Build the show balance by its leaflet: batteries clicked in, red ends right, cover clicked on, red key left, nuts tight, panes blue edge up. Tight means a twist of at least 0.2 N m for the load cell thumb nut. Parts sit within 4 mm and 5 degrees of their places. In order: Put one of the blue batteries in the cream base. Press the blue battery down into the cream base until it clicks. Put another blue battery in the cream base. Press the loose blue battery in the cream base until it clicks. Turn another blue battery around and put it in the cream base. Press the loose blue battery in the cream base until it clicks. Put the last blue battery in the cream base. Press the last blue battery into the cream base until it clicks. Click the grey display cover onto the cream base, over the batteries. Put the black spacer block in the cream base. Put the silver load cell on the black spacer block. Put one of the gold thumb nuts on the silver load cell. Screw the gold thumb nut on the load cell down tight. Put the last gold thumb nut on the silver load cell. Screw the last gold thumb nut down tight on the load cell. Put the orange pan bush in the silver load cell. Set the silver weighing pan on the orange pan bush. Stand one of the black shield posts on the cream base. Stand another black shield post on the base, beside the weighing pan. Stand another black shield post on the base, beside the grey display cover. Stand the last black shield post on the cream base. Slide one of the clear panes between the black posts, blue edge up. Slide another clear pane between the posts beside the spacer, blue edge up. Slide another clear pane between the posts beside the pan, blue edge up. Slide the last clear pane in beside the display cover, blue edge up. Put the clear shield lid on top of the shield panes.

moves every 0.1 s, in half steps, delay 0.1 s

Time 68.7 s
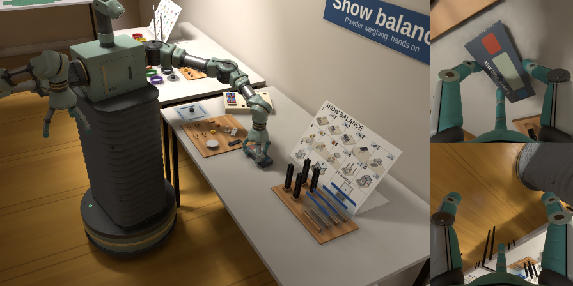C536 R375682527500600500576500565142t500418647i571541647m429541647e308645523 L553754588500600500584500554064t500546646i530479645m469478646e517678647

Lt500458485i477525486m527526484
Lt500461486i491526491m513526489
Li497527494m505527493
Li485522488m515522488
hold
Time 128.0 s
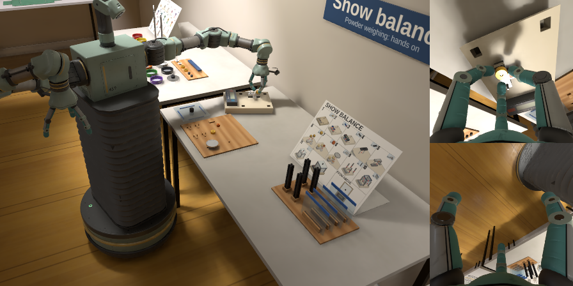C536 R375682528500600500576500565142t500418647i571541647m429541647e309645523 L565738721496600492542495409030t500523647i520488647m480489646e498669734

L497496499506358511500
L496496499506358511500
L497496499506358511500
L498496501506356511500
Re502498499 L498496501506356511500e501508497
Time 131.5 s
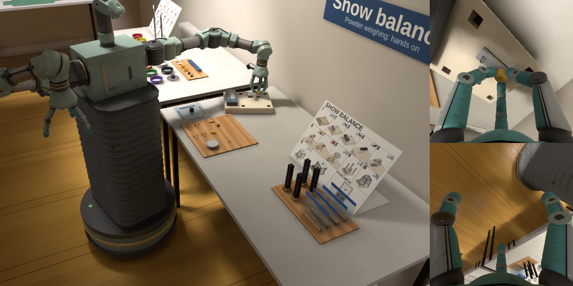C536 R375682528500600500576500565142t500418647i571541647m429541647e308645523 L565740721496600492544509589020t500517646i515490646m484491646e498670733

L497496499494640489500
L497496499496640489500
L498496501493640487500
L498496501493640487500
L498496501494640489500
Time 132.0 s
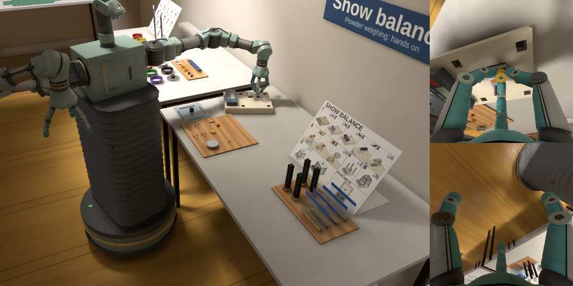C536 R375682528500600500576500565142t500418647i571541647m429541647e309645523 L565740721496600492600505507020t500517646i515490646m483491646e498670733

L496496501494640489500
L498496501494642489500
Re501500497 L498496501494640489500i494506497m509503496e500506500
L498496501494640489500
L498496501493642487500
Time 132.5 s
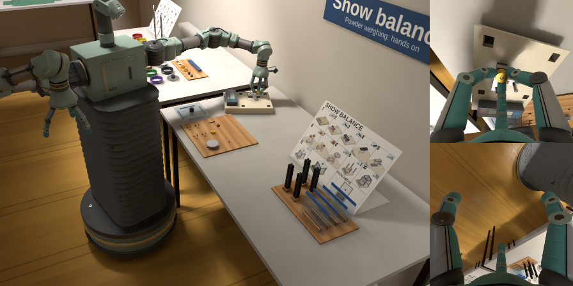C536 R375682528500600500576500565142t500418647i571541647m429541647e309645523 L565740721496600492558496419020t500518646i515490646m483491646e499670733

L496498501493644487500
L496496501494642489500
L498496501494640489500
L498498501494640489500
L498496501494630489500
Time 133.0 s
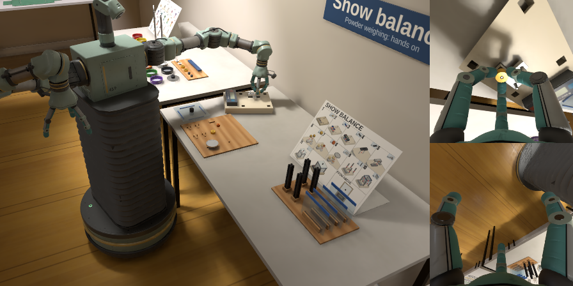C536 R375682528500600500576500565142t500418647i571541647m429541647e309645523 L565740721496600492458491410020t500518647i515491646m484492646e498670733

L498496501495612491500
L498496501498580494500
L498496501499544496500i494504498m507500498
L497496499499518498500t500495498i496503498m505499498
hold
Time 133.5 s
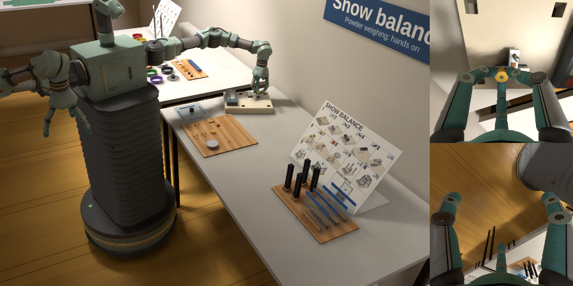C536 R375682528500600500576500565142t500418647i571541647m429541647e309645523 L565740721496600492417493445020t500518647i516491646m484491646e498669733

Li495503498m505500498
Lm505501498
L498496501t500496499i496502499m504501499
Lt500499500i499501500m501500500
Lt500501500i501500500m499499500
Lt500502500i502499500m498499500
Lt500503500i503498500m497498500
hold
Lt500502500m500499500
Lt500501499m500500501
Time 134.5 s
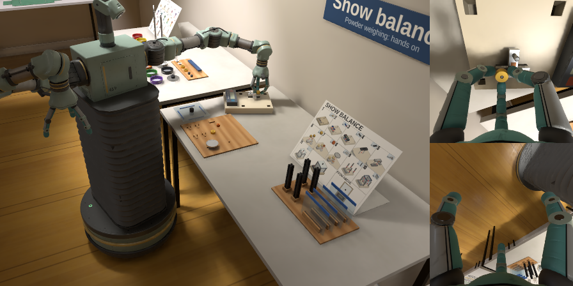C536 R375682528500600500576500565142t500418647i571541647m429541647e309645523 L565740721496600492416492446028t500523647i520489647m481489646e498669733

L497496499500496500500m500500501
L498492501501472502500m499500501
L498488501502442506500
L496486501505408507500
L496488499505384509500
L497490499505370509500
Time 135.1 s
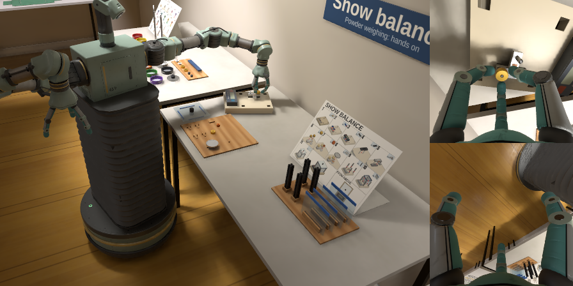C536 R375682528500600500576500565142t500418647i571541647m429541647e309645523 L565739721496600492442491419029t500523646i520489647m481489647e498669733

L498492501505364509500
L498494501506364511500
L498496501506364511500
L497496499506364511500
L497498499505364509500
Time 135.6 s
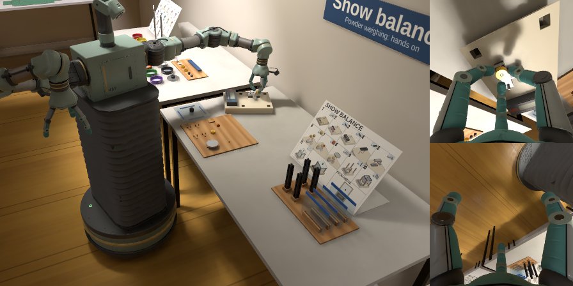C536 R375682528500600500576500565142t500418647i571541647m429541647e309645523 L565738721496600492537495407029t500523646i520489647m481489647e499669733

L496496499505364509500
Re502498499 L496496501505364509500e500508500
L498496501506364511500
L497496499504364511500
L497498499506364511500
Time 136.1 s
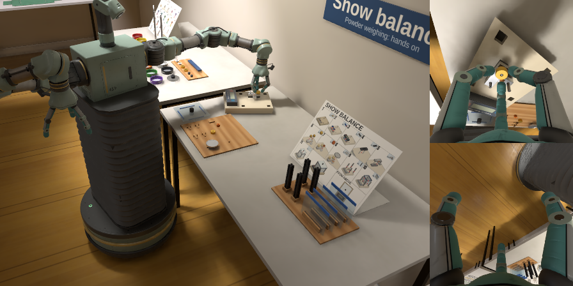C536 R375682528500600500576500565142t500418647i571541647m429541647e308645523 L565738721496600492598502482029t500523646i520489647m481489647e498669733

L496498501506364511500
L498496501506364511500
L498496501506364511500
L497496499506364511500
L497496499506364511500
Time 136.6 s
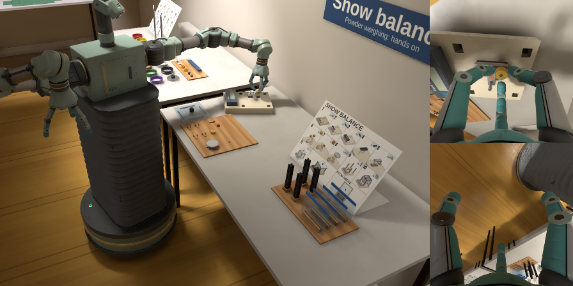C536 R375682528500600500576500565142t500418647i571541647m429541647e308645523 L565738721496600492567509573029t500523646i520489647m481489647e498669733

L498496501505364509500
L498496501505364509500
L496496501506364511500
Re504500499 L497496499506364511500e501508497
L497496499506362511500
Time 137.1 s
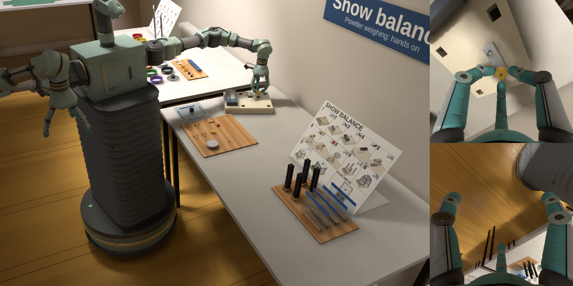C536 R375682528500600500576500565142t500418647i571541647m429541647e308645523 L565738721496600492473506596029t500523646i520489647m481489647e498669733

L497498499505362509500
L496502501506364511500
L496504501506368511500
L498506501503384509500
L498506501502406506500t500496500i496502500m504502500
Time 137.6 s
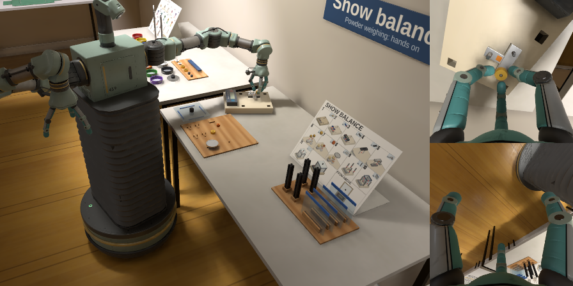C536 R375682528500600500576500565142t500418647i571541647m429541647e309645523 L565739721496600493404498530029t500523646i520489647m481489647e498670733

L498504501501442504500i495502500m505503500
L498500501501472502500t500496501i495502500
Lt500499500i498501499m502501499
Lt500497498i495503497m505503497
Lt500495497i492504496m507504496
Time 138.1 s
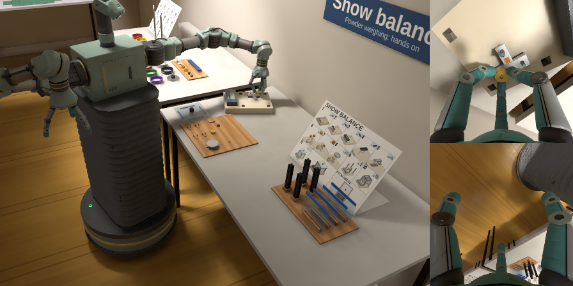C536 R375682528500600500576500565142t500418647i571541647m429541647e309645523 L565740721496600492400495496022t500520647i517491647m484491647e499670733

L497498499500504500500
L496496499499528496500
L496496499498560494500t500497499i494503498m505502498
L496496501497594492500i495503498
L498496501497616491500
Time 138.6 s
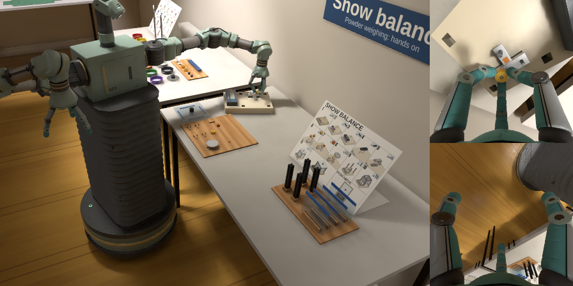C536 R375682528500600500576500565142t500418647i571541647m429541647e309645523 L565741721496600492401497517021t500519646i516490647m484492646e498670733

L498496501494630489500i495504497
L498496501494634489500
L498496501494636489500t500496498i494505497m507503497
L498496501494636489500i493506496m508503496
Re502498499 L498496501494636489500t500495498i492506496e500506500
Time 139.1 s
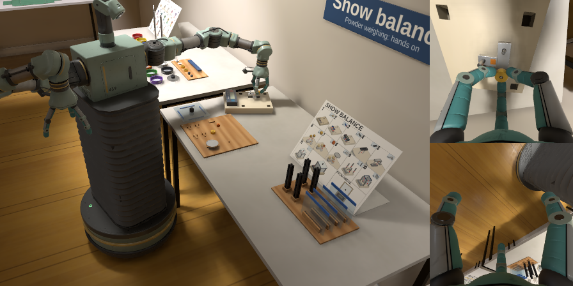C536 R375682528500600500576500565142t500418647i571541647m429541647e308645523 L565741721496600492457505590021t500518646i516490647m484492646e499669733

L498496501494636489500
L498496501493636487500t500496499
L496496501494638489500
L496496501496638489500
L498496501496636489500
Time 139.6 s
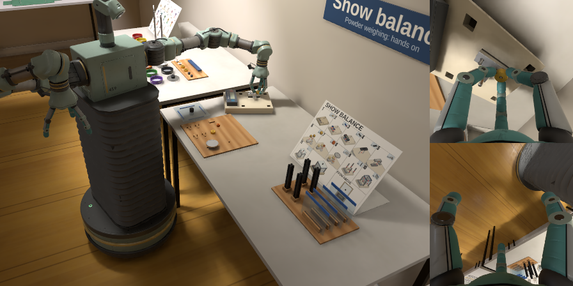C536 R375682528500600500576500565142t500418647i571541647m429541647e308645523 L565741721496600492554509584020t500518646i516490646m484491646e499670733

L498496501494636489500
L498496501494636489500
L498496501494636489500i493506496m510503496
L498496501493636487500
L498496501494636489500
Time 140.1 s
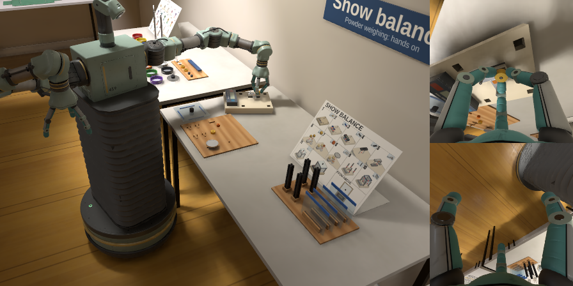C536 R375682528500600500576500565142t500418647i571541647m429541647e308645523 L565741721496600493600504499020t500518646i515491646m484491647e499669733

L498496501494636489500
L498498501494636489500
Re502498499 L498498501494636489500e502506499
L498496501494638489500
L498496501494638489500i495505498
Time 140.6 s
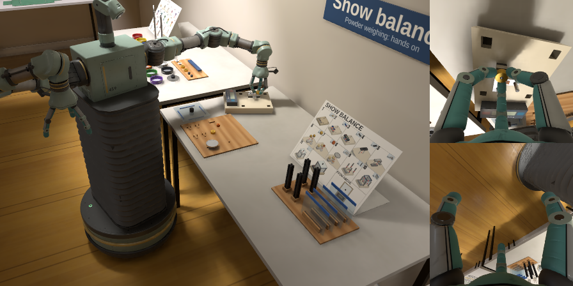C536 R375682527500600500576500565142t500418647i571541647m429541647e308645523 L565741721496600493552496415020t500518646i515491646m484492647e499669733

L498498501494636489500
L498498501494636489500
L497498499494636489500
L497498499494634489500
L497496499495618491500
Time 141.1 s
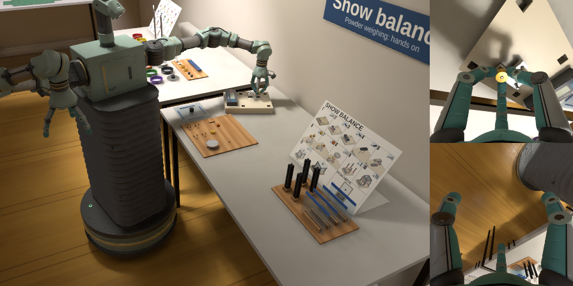C536 R375682527500600500576500565142t500418647i571541647m429541647e308645523 L565741721496600492455492411020t500519646i516492646m485492646e498669733

L497498499495594493500
L497496499497558497500t500494497i493504497m509501497
L497498499499528498500t500496498i495502498m506500498
L497496499500510500500
Li495503498
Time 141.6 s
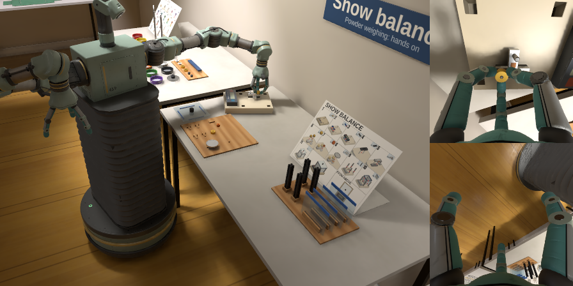C536 R375682528500600500576500565142t500418647i571541647m429541647e308645523 L565741721496600492416492446020t500519646i516491646m485491646e499669733

Lm507501497
L498498501m506501498
hold
Lt500498499i498502499m503500499
Lt500499500i500499500m500500501
Lt500501500i501499500m499499500
Lt500503500i502498500m498498500
Li502499500
Li502499500m498499500
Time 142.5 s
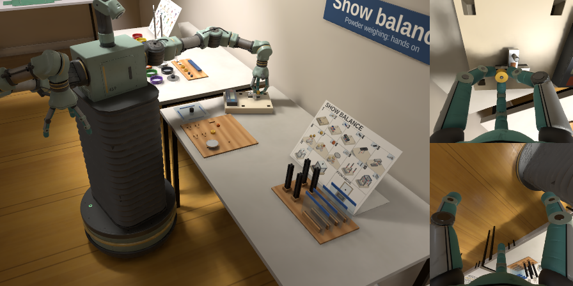C536 R375682528500600500576500565142t500418647i571541647m429541647e308645523 L565741721496600492416492447025t500521646i518490647m483490646e499669733

Lm498499500
Lt500501500
L498494501500484500500
L498490501501456502500m499500500
L498486501504422505500
L497484499505394509500
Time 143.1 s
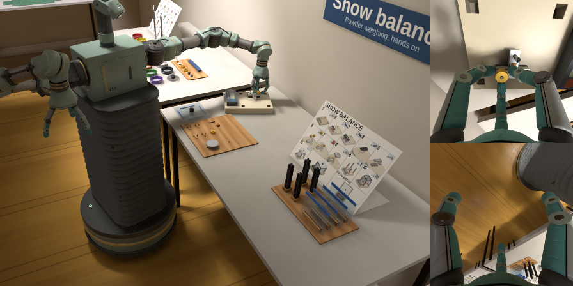C536 R375682528500600500576500565142t500418647i571541647m429541647e308645523 L565740721496600492425492435029t500523646i519489647m481489646e499668733

L497486499505376509500
L497492499505368509500
L496494501506364511500
L496496501506364511500
L498496501506364511500
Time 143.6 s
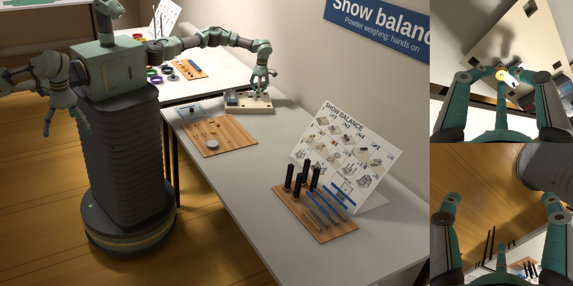C536 R375682528500600500576500565142t500418647i571541647m429541647e308645523 L565739721496600492507493401029t500523646i519489647m480489647e499668733

L497498499505364509500
L497496499505364509500
L497496499505364509500
L498496501506364511500
Re502498499 L498496501506364511500e501508497
